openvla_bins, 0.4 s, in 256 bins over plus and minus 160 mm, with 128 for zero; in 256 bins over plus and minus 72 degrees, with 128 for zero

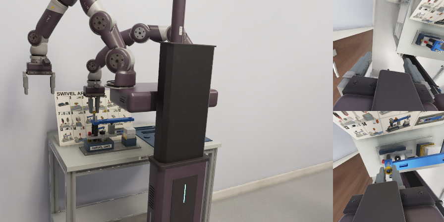R -363 -2 1436, -7 97 23, 85 -6 52, 21. L -549 -86 1242, -7 97 22, 85 -5 52, 94. Base. Camera 551, 7 -97 -23

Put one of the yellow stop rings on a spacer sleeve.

128 133 130 128 128 128 43 128 128 128 128 128 128 255 128 128 128
